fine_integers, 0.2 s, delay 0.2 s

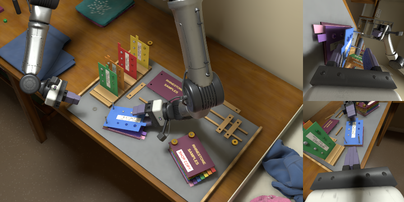R 304 26 949, -63 68 -37, 74 68 0, 0. L 148 204 899, 67 -64 -37, 20 -32 93, 55. Base. Camera 651 893 2185, -37 -45 -81, -78 63 0
30420,2615,94933,-8025,-18245,-5416,0,14786,20405,89888,18672,6970,5949,5493,0,0,0

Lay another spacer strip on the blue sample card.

30419,2615,94935,-8025,-18240,-5401,0,13734,21381,90409,18866,6971,5891,5593,1,12,0
